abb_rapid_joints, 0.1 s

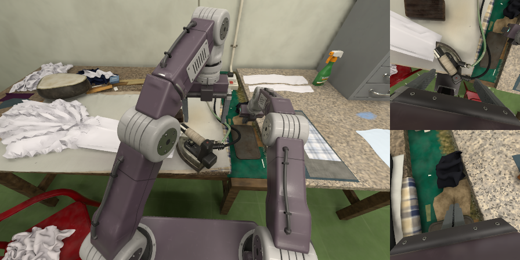R joints 7 53 58 3 45 -6, 659 -247 -13, 40 -1 -91, -3 -100 0, 2. L joints -30 32 34 0 113 30, 406 -13 232, 0 0 -100, 0 -100 0, 110. Torso joints 473. Camera 21 3 585, 68 3 -73, 4 -100 0
T_ROB_R: MoveAbsJ [6.5,53.2,57.7,2.7,45.4,-6.5], vmax, fine, tool0;
T_ROB_R: g_MoveTo 1.7;
T_ROB_L: MoveAbsJ [-30.1,32.5,34.3,0.0,113.2,30.1], vmax, fine, tool0;
T_ROB_L: g_MoveTo 110.0;
Set_torso [473.3];

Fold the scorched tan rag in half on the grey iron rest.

T_ROB_R: MoveAbsJ [6.4,53.2,56.8,2.5,46.7,-6.2], vmax, fine, tool0;
T_ROB_R: g_MoveTo 2.5;
T_ROB_L: MoveAbsJ [-30.1,32.6,34.0,0.0,113.4,30.1], vmax, fine, tool0;
